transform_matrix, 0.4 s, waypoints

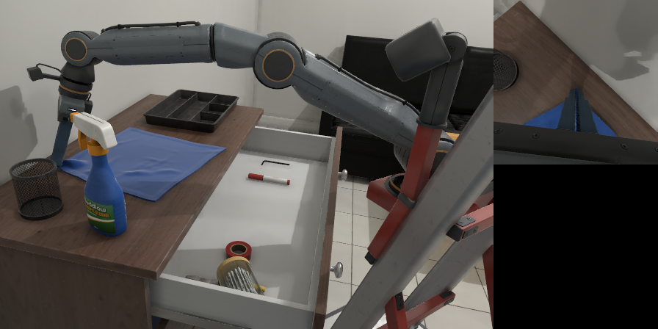R 553 756 183, 6 34 -94, 99 -15 1, 4. Camera -404 830 628, 75 -48 -45, -52 -85 5
matrix: 0.142 0.988 0.062 0.553 0.929 -0.155 0.336 0.756 0.341 0.010 -0.940 0.183; gripper: 0.004

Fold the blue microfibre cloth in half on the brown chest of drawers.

matrix: -0.026 0.997 0.071 0.521 0.940 0.000 0.342 0.734 0.341 0.075 -0.937 0.230; gripper: 0.000
